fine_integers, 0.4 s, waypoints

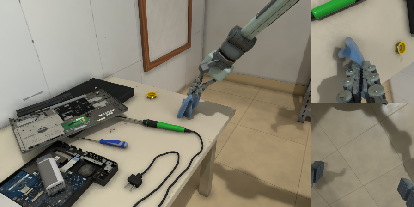R 548 90 189, 0 0 -100, 0 100 0, 116. L 514 675 95, 39 41 -83, 59 58 56, 3. Camera -154 906 465, 85 -12 -50, -17 -98 -5
54809,9008,18917,14,-31408,11,11600,51404,67519,9489,10848,25953,8119,271

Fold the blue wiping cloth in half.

54818,8999,18889,13,-31414,-2,11600,49726,66017,7357,10373,25186,9460,0
